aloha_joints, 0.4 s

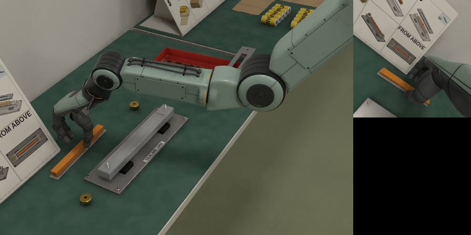R joints -35 33 63 -10 -60 17, 678 400 900, 0 0 -100, 94 34 0, 37, tips 20 28 149, 30 84 150, 8 85 150, -13 49 80. Torso joints 740. Camera -263 871 1737, 60 -52 -61, -68 -74 -4
[-0.607, 0.575, 1.094, -0.179, -1.050, 0.299, 0.33, 0.020, 0.028, 0.149, 0.030, 0.084, 0.150, 0.008, 0.085, 0.150, -0.013, 0.049, 0.080, 0.740]

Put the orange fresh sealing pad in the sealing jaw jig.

[-0.605, 0.576, 1.077, -0.181, -1.031, 0.303, 0.33, 0.020, 0.028, 0.149, 0.030, 0.084, 0.150, 0.008, 0.085, 0.150, -0.013, 0.049, 0.080, 0.740]
